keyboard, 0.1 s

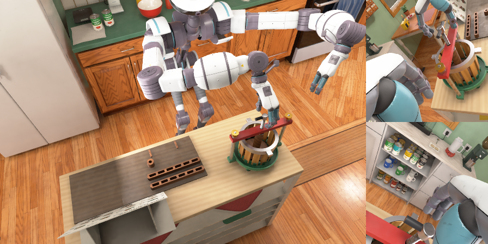R 308 925 763, -2 100 1, 30 1 -95, 76, tips 21 10 153, 34 108 155, 9 106 154. L 577 895 909, 0 100 0, 58 0 81, 45, tips 22 -25 153, 34 -90 155, 9 -91 155. Base. Camera 1252, -4 78 63, 100 6 0

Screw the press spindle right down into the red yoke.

R> z8
